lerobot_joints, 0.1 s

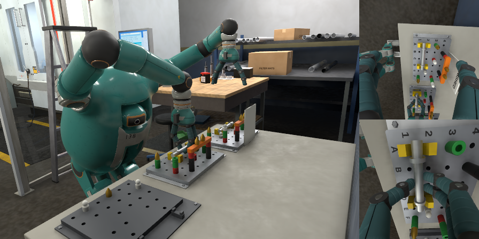R joints 137 50 -105 114 109 -66 84, 417 -50 41, 0 -2 -100, 100 0 0, 11, tips 0 -15 145, 12 14 147, -12 14 147. L joints 137 97 -86 109 -63 104 43, 417 333 226, 0 0 -100, 100 -1 0, 126, tips 0 75 145, 12 -74 147, -12 -74 147. Torso joints 406. Base. Camera 908 -757 390, -56 78 -27, 82 57 -4
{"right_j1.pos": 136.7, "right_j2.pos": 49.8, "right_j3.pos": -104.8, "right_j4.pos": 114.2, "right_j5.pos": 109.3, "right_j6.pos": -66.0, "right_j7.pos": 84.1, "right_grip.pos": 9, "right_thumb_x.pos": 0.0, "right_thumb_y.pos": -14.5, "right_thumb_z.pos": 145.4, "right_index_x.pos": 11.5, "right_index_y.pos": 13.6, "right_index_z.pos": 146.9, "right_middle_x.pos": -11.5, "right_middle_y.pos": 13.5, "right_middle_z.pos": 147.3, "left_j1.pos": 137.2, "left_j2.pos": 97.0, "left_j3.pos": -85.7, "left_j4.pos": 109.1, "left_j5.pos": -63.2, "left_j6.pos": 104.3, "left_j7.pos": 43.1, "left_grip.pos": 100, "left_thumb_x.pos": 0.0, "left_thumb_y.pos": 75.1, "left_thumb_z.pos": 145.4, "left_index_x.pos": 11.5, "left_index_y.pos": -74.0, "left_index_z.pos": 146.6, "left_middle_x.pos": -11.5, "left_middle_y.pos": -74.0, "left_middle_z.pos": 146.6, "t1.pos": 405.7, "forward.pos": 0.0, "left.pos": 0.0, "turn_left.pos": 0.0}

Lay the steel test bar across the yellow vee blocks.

{"right_j1.pos": 136.5, "right_j2.pos": 49.6, "right_j3.pos": -104.9, "right_j4.pos": 114.2, "right_j5.pos": 109.0, "right_j6.pos": -65.8, "right_j7.pos": 84.3, "right_grip.pos": 0, "right_thumb_x.pos": 0.0, "right_thumb_y.pos": -3.5, "right_thumb_z.pos": 141.2, "right_index_x.pos": 11.5, "right_index_y.pos": 4.8, "right_index_z.pos": 143.8, "right_middle_x.pos": -11.5, "right_middle_y.pos": 3.8, "right_middle_z.pos": 143.8, "left_j1.pos": 137.2, "left_j2.pos": 97.0, "left_j3.pos": -85.7, "left_j4.pos": 109.2, "left_j5.pos": -63.2, "left_j6.pos": 104.3, "left_j7.pos": 43.1, "left_grip.pos": 100, "left_thumb_x.pos": 0.0, "left_thumb_y.pos": 75.1, "left_thumb_z.pos": 145.4, "left_index_x.pos": 11.5, "left_index_y.pos": -74.0, "left_index_z.pos": 146.6, "left_middle_x.pos": -11.5, "left_middle_y.pos": -74.0, "left_middle_z.pos": 146.6, "t1.pos": 405.7, "forward.pos": 0.0, "left.pos": -0.1, "turn_left.pos": 0.0}
